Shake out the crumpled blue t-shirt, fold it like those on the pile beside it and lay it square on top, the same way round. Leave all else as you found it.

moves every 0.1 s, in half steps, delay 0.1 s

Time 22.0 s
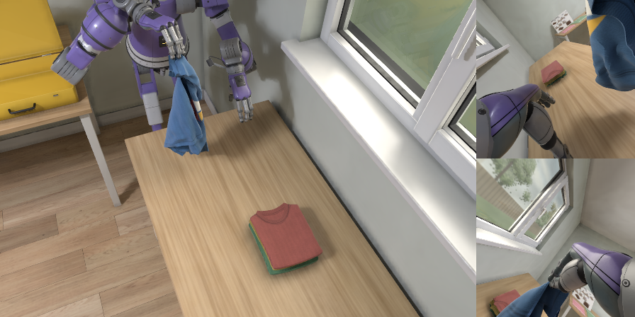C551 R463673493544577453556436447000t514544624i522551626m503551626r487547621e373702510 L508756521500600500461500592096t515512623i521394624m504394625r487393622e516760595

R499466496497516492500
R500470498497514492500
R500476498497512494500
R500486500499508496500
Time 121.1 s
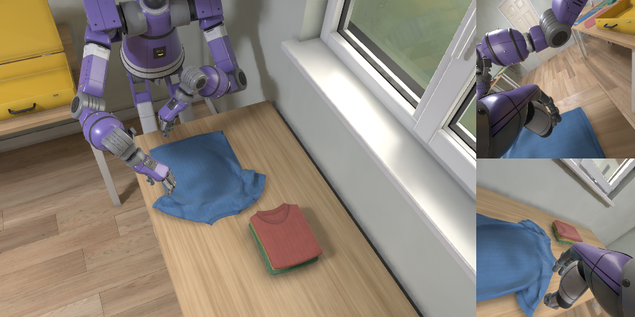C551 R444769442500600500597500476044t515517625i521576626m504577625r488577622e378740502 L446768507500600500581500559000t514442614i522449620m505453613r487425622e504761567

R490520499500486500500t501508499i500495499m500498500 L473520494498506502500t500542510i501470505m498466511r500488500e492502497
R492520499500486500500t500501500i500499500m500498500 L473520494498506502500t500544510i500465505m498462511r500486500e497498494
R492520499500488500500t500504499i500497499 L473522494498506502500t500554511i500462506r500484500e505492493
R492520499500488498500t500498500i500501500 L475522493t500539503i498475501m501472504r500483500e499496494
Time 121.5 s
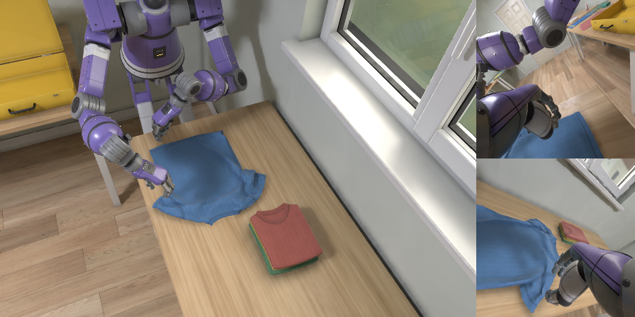C551 R442773442500600500599500485034t515523624i521571625m504573625r488573622e378741502 L440773506499600499584502555020t515465622i523428625m503432622r487418622e504761566

R492520499500486498500 L475520493498504502500t501524500i499480499m501477501r500484500
R492522499500486500500 L473520496498506502500t501517498i499486498m501480500r500486500
R492520499500488500500 L473520496498506502500t500510498i500492498
R492520499500488500500 L473520496498506502500
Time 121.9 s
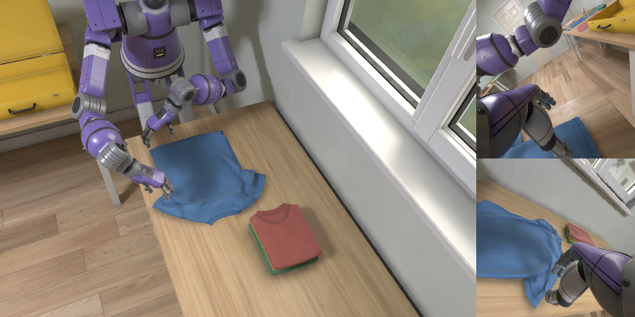C551 R440778442501600500600499496035t515522624i521572625m504572625r488573622e379741502 L434777504497600498586503551094t515506624i521396625m504398626r487397622e503761565

R492520497500488500500 L471520494498506502500
R492522497500488500500 L473522494498506502500
R492520499500488500500 L475520495
R496512499500492500500 L486512498500502502500
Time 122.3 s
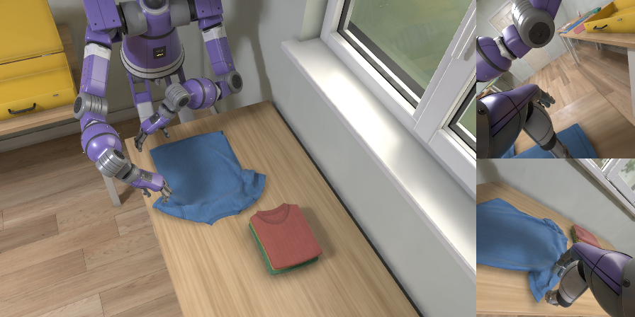C551 R439783441501600500600499505035t515522624i521572625m504572625r488573622e381740502 L428782503496600497588505547096t515512623i521394624m504394625r487393622e499762564

hold
hold
hold
R498506500 L498506500t500493501i500503501m500503500r500503500
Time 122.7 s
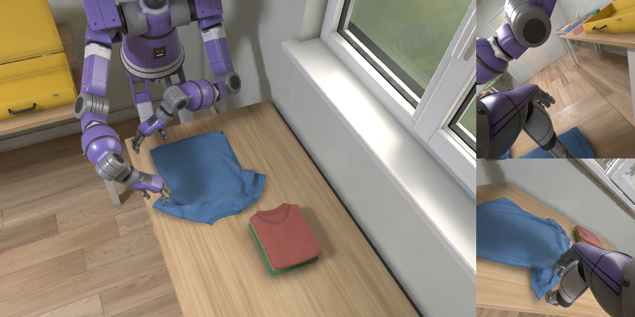C551 R438784441501600500600499508035t515522624i521572625m504572625r488573622e382739501 L426783503495600497588506547096t515512623i521394624m504394625r487393622e498762564

R498512500 L496512499t500488501i500508501m500509500r500508500
R500514498 L496514499t500485501i500511501m500512500r500511500
R502514498 L496514499t500487500i500513500m500512500r500510499
R500514500 L496514499t500488500i500512500m500512500r500511500
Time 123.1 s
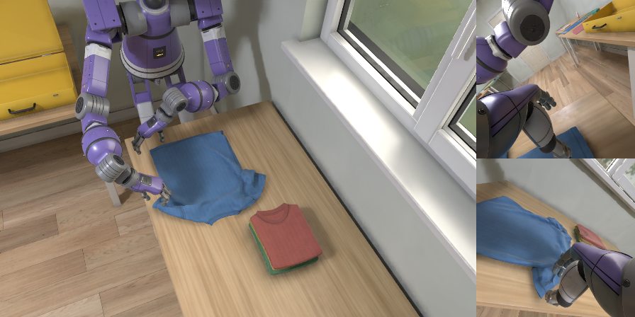C551 R438786441501600500600499508035t515522624i521572625m504572625r488573622e382740501 L425786502495600497588506547079t515498624i521404625m504404625r487403622e497763564

R500518500 L498516498t500487500i500512500m500512500r500511500
R500516498 L498516498t500492500i500512500m500512500r500512500
R500516500 L496516499t500495500i500510500m500511500r500512500
R500516500 L496516501t500497500i500505500m500505500r500505500
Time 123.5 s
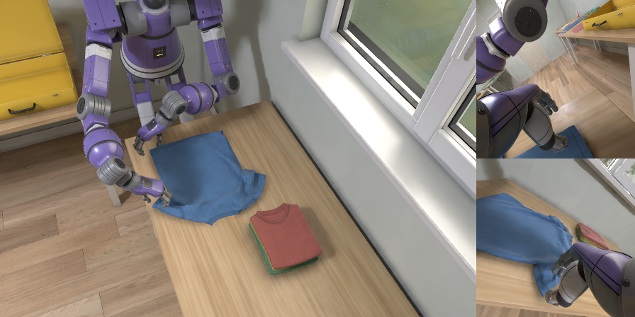C551 R438790441501600500600499508035t515522624i521572625m504572625r488573622e383740502 L425789502495600497588506547050t515485624i521420625m504419625r487418622e496763565

R500518500 L498518500i500503500m500504500r500505500
R500518500 L500518498t500499500m500501500r500502500
R500518500 L500520498t501492499i500506499m500503499
R500518500 L500520500t500499500i500501500m500501500
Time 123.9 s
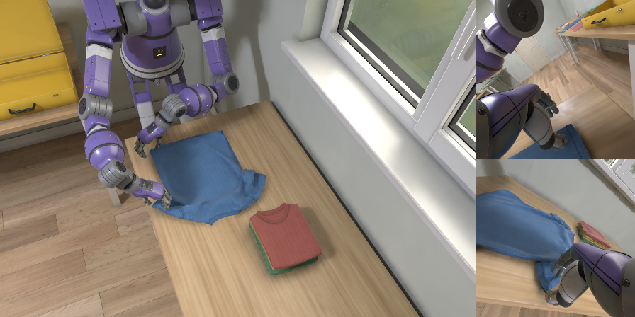C551 R438794441501600500600499508035t515522624i521572625m504572625r488573622e384741502 L424793502495600497588506547043t515483624i521425625m504424625r487424622e496764566

R500518500 L500520500i500499500
R500510500
L498504500
hold
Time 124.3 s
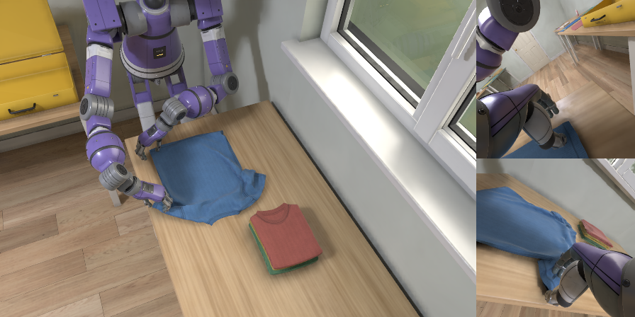C551 R438797441501600500600499508035t515522624i521572625m504572625r488573622e386741502 L424796502495600497588506547042t515481624i521425625m504425625r487424622e495765567

hold
R500502500
R500506500 L500504500
R500508500 L500508500
R500508500 L500510500
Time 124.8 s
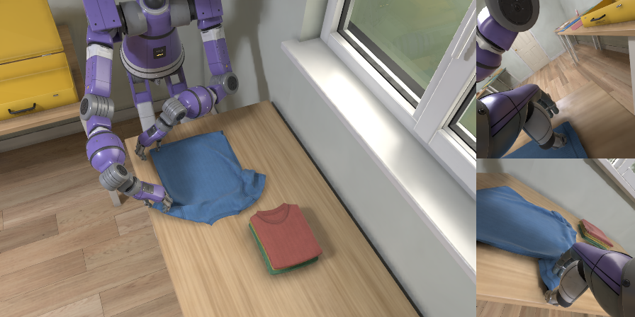C551 R438798441501600500600499508035t515522624i521572625m504572625r488573622e386741502 L424797502495600497588506547042t515481624i521425625m504425625r487424622e495765567

R500510500 L500510500
R500510500 L500510500
R500508500i500501500 L500508500
hold
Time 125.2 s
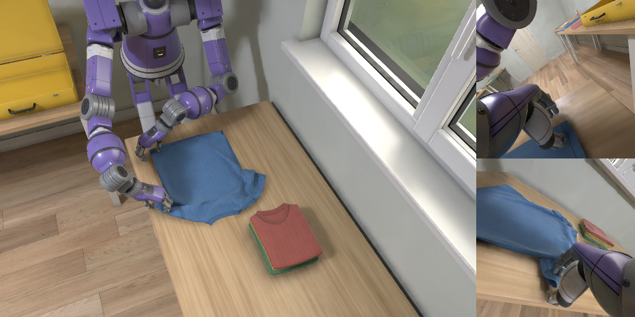C551 R438799441502600500600498508035t515522624i521571625m504572625r488573622e386741502 L424798502495600497588506547042t515481624i521425625m504425625r487424622e495766568

R500506500
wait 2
R502506500t500504500i500496500m500496500r500494500 L502506500t500495500i500505500m500505500r500505500
R504506499 L506506501
R504506501t500504500m500496500r500494500 L508506503i500505500m500505500r500506500
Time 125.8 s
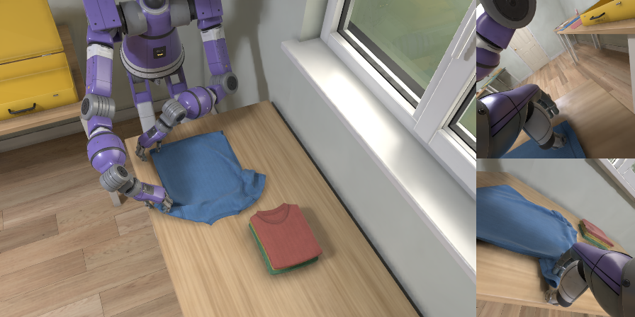C551 R438799441502600500600498508032t515523624i521569625m504570625r488570622e387741502 L424798502495600497588506547038t515480624i521427625m504428625r487426622e495766568

R504506501t500504500i500496500m500496500r500494500 L508504503t500496500i500505500m500505500r500506500
R504506499t500504500m500496500r500494500 L506504503t500497500i500504500m500505500r500506500
R506506501i500496500m500496500r500494500 L508504503t500497500i500505500m500505500r500506500
R504506501t499504500i500496500m500496500r500494500 L508504503t500497500i500505500m500505500r500506500
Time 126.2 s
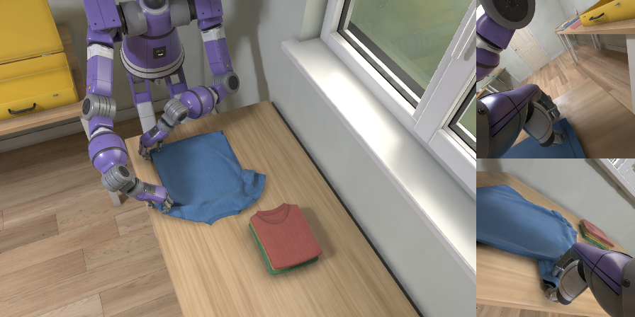C551 R440799441502600500600498508023t516527624i521565625m504565625r488562622e387741502 L425798503495600497588506546026t515474624i521433625m504434625r487434622e496766569

R504506501t500505500m500496501r500494500 L508504503t500498500i500505500m500505500r500506500
R504506499i500497501m500496501r500494500 L506504503t500498501i500505500m500505500r500506500
Rt500505500i500497501m500496501r500494500 Lt500499501i500505500m500505500r500506500
Rt500505500i500496500m500495500r500494500 L502504500t500498501i500505500m500505500r500506500
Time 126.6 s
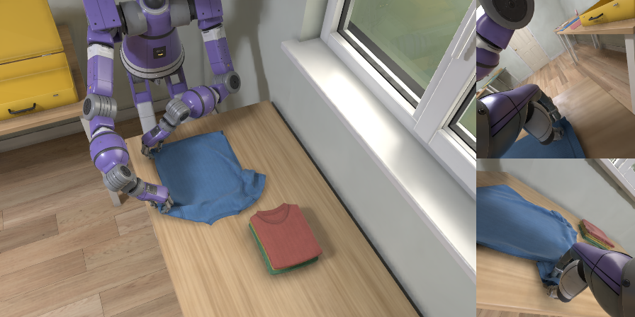C551 R441799441502600500600498508013t515531624i521560625m504559625r488555622e388741502 L427799504495600497588506547014t515469624i521439625m504440625r487441622e497766570

R498508500t500505500i500495500m500495500r500494499 Lt500497501i500505500m500505500r500506500
Rt500505500i500494500m500495500r500495499 L502506498t500496500i500505500m500505500r500506500
Rt500505500i500495500m500495500 Lt500495500i500506500m500505500r500506500
Rt500505500i500494500m500495500 Lt500494500i500506500m500505500r500505499
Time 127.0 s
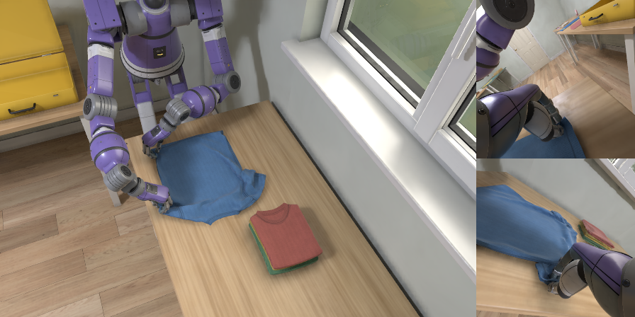C551 R441799441502600500600498508002t515537625i521554626m504554625r488548621e388741502 L427798503495600497588506547005t515466625i521445626m504446626r487449622e498766570

Rt500506500i500494499m500495500 L500506500t500494500i500506499m500506500
Rt500508499i500493498m500494499 Lt500494500i500506499m500505500
Rt501512496m500497498 Li500503499m500502499r500501500
Rt502527489i499485494m500493496 L500506498t502482494i499510496m501505497
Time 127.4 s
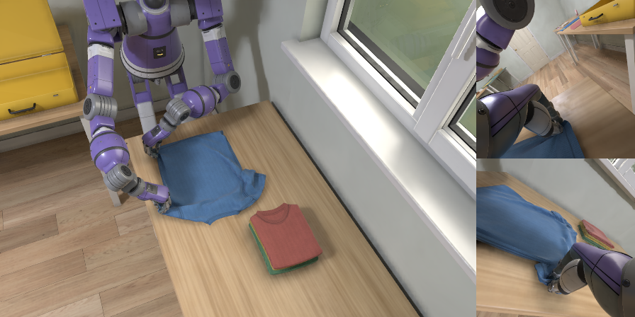C551 R441799441502600500600498508000t515537626i521552626m504550626r488547621e388741502 L427798504495600497588506547000t514463626i521450626m504451626r487453621e498766570

R496508499500500502500t505539480i497478489m501489494 Lt504468486i498518492m501510495
Rt505541478i496476488m501488494 Lt506459478i497524488m501513493
L500506500
hold
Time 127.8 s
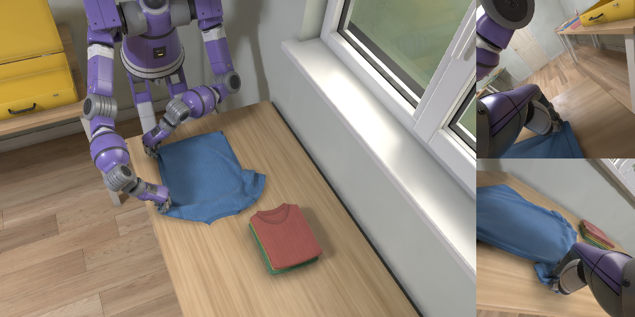C551 R441799441502600500600498509000t514541625i522550626m502550625r488547621e388741502 L427799503495600497588506547000t513458624i521453625m504453626r487453621e497766570

Lt507469482
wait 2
R500500500 L502500500
R503492504500500502500 L502494502
R506484503m503488494 L504488501
